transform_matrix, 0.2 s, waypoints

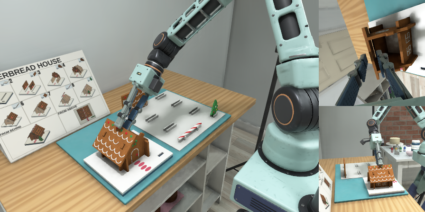R 454 198 155, 1 71 -71, 0 -71 -71, 26. Base. Camera -48 572 579, 59 -63 -51, -74 -68 -2
matrix: 1.000 -0.001 0.006 0.454 -0.005 -0.706 0.708 0.198 0.004 -0.708 -0.706 0.155; gripper: 0.026
base: 0.000 0.000 0.000

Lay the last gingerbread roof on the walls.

matrix: 1.000 0.002 0.002 0.456 0.000 -0.706 0.708 0.179 0.003 -0.708 -0.706 0.178
